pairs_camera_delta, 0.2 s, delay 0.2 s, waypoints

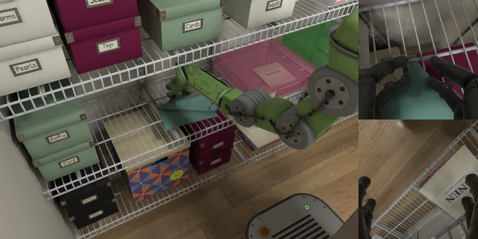R 627 -57 1329, 0 70 71, -95 -23 23, 126, tips 18 -74 147, 18 74 147, -18 74 147, -18 -74 147. L -6 -126 1314, -14 18 97, 97 -17 17, 28, tips 18 22 147, 18 -22 146, -18 -22 147, -18 22 146. Camera 1532, 0 -70 -71

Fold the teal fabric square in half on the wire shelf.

R: position x=+0 y=+0 z=+0 rotation rx=+0.3 ry=+0.0 rz=-0.4 thumb thumb_x=+0 thumb_y=+0 thumb_z=+0 index index_x=+0 index_y=+0 index_z=+0 middle middle_x=+0 middle_y=+0 middle_z=+0 ring ring_x=+0 ring_y=+0 ring_z=+0 | L: position x=+0 y=+3 z=+3 rotation rx=+0.1 ry=-0.5 rz=-0.1 grip=+1 thumb thumb_x=+0 thumb_y=+0 thumb_z=+0 index index_x=+0 index_y=+0 index_z=+0 middle middle_x=+0 middle_y=-1 middle_z=+0
